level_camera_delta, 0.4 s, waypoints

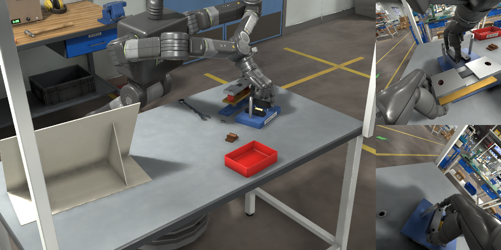R 261 848 1753, 0 100 0, 81 0 -59, 50, tips 16 3 125, 16 92 127, 7 44 63, -10 43 56, -22 42 51. L 223 870 1911, -25 91 -33, -80 0 60, 32, tips 16 -14 124, 14 -76 125, 6 -45 63, -10 -44 56, -22 -42 51. Base. Camera 909, -2 47 88, 100 4 0

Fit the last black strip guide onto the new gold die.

R499503501500500500485t503529498i501474500m500500500r500500500l500500500 L500498500500500500485t502486498i501513498m500500500r500500500l500501501 B500500500
